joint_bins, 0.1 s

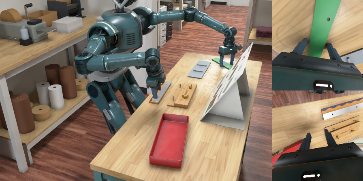R joints 83 71 -76 96 -74 93 -162, 437 -344 108, -5 31 -95, -15 94 31, 46. L joints 97 42 -116 59 -75 75 -24, 579 369 14, 0 0 -100, -62 -79 0, 70. Torso joints 361. Base. Camera 991 -1451 760, -46 76 -46, 86 50 -3

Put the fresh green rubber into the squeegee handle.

128 128 128 128 128 128 128 107 128 129 128 129 128 128 128 79 128 128 128 128
